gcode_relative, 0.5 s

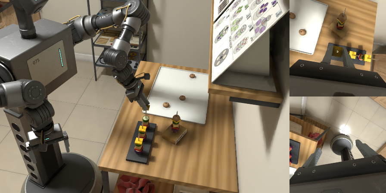R 402 -310 224, 0 0 -100, -57 -82 0, 110. L 549 161 172, 52 16 -84, 29 -96 0, 31. Base. Camera 1005 -741 1053, -35 69 -63, 88 48 3

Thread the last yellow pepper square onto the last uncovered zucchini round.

T2 G91 G1 X1.2 Y0.2 Z-26.0 A0.0 B0.0 C0.0 S20.9
